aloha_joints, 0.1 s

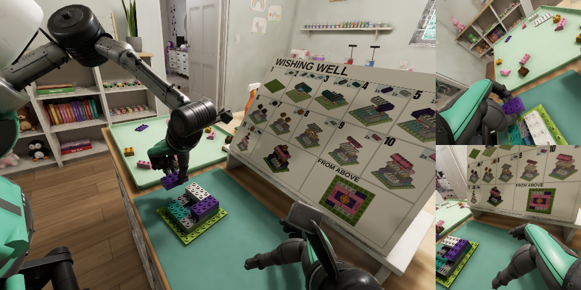R joints 92 108 -85 125 -52 32 -172, 463 -292 63, 0 70 -72, 100 0 0, 96, tips 15 -12 123, 21 106 124, 4 106 125, -13 107 122, -28 104 102. L joints 140 -3 -113 93 118 -104 172, 436 -21 76, 0 0 -100, -1 -100 0, 25, tips 16 -25 124, 24 -65 126, 7 -66 125, -10 -43 56, -22 -42 51. Torso joints 107. Camera 222 -382 393, 63 62 -48, 72 -70 4
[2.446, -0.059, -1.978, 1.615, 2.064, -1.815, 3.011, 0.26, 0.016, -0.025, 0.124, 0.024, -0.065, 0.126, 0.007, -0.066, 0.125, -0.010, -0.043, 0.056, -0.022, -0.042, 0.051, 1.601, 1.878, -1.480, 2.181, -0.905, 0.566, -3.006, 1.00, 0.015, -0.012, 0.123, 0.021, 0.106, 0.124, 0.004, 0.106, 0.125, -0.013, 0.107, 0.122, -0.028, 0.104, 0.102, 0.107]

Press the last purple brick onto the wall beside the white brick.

[2.488, -0.165, -2.014, 1.567, 2.149, -1.758, 3.011, 0.11, 0.020, -0.057, 0.112, 0.021, -0.047, 0.120, 0.005, -0.052, 0.119, -0.011, -0.044, 0.056, -0.022, -0.042, 0.051, 1.597, 1.872, -1.486, 2.177, -0.905, 0.561, -3.009, 1.00, 0.015, -0.012, 0.123, 0.021, 0.106, 0.124, 0.004, 0.106, 0.125, -0.013, 0.107, 0.122, -0.028, 0.104, 0.102, 0.109]
